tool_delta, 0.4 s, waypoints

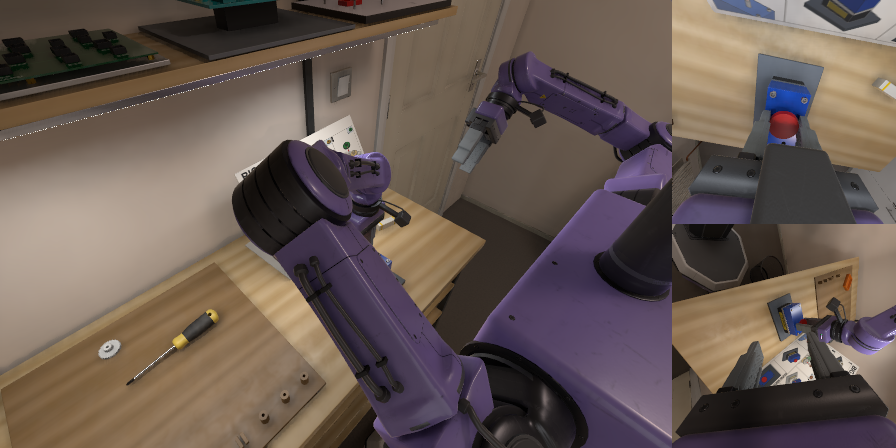R 293 376 613, -49 75 -44, -56 -66 -50, 62. L 65 553 515, 0 100 0, 67 0 74, 38. Base. Camera 1523, 0 68 73, 100 -1 0

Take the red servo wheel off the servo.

R500500500 L500500475500500500490 B500500500
